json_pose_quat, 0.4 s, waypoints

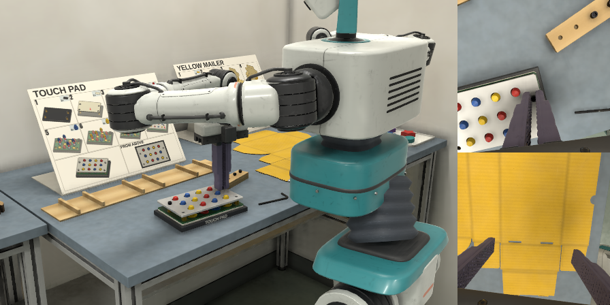R 332 -347 949, 0 0 -100, -97 23 0, 126. L 350 73 874, 0 0 -100, -33 -94 0, 8. Base. Camera -446 1027 1354, 60 -74 -30, -78 -63 0
{"right": {"position": [0.332, -0.347, 0.949], "rotation": [0.001, 0.620, -0.785, -0.001], "gripper": 0.126}, "left": {"position": [0.350, 0.073, 0.874], "rotation": [0.001, 0.986, -0.168, 0.001], "gripper": 0.008}, "base": [0.000, 0.000, 0.000]}

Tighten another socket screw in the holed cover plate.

{"right": {"position": [0.331, -0.347, 0.949], "rotation": [0.000, 0.620, -0.785, -0.001]}, "left": {"position": [0.349, 0.073, 0.875], "rotation": [0.000, 0.969, -0.246, -0.003], "gripper": 0.023}}
